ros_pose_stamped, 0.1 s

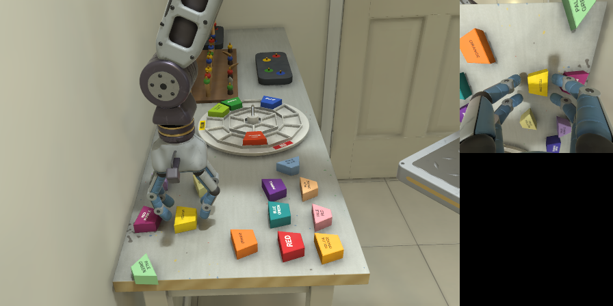R 588 419 43, 0 0 -100, 55 83 0, 48, tips 19 -32 147, 18 32 147, -18 32 146, -18 -32 146. Base. Camera 14 685 550, 71 -45 -54, -56 -83 -5
pose: {position: {x: 0.5884, y: 0.4189, z: 0.0432}, orientation: {x: 0.290, y: 0.957, z: 0.000, w: 0.001}}
gripper: {position: 0.0475}
thumb: {thumb_x: 0.0188, thumb_y: -0.0318, thumb_z: 0.1466}
index: {index_x: 0.0184, index_y: 0.0317, index_z: 0.1469}
middle: {middle_x: -0.0184, middle_y: 0.0315, middle_z: 0.1462}
ring: {ring_x: -0.0184, ring_y: -0.0320, ring_z: 0.1464}
base: {forward: 0.0000, left: 0.0000, turn_left: 0.000}

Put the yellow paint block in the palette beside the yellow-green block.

pose: {position: {x: 0.5892, y: 0.4183, z: 0.0412}, orientation: {x: 0.290, y: 0.957, z: 0.000, w: 0.001}}
gripper: {position: 0.0476}
thumb: {thumb_x: 0.0181, thumb_y: -0.0325, thumb_z: 0.1469}
index: {index_x: 0.0184, index_y: 0.0316, index_z: 0.1470}
middle: {middle_x: -0.0184, middle_y: 0.0311, middle_z: 0.1464}
ring: {ring_x: -0.0184, ring_y: -0.0323, ring_z: 0.1464}
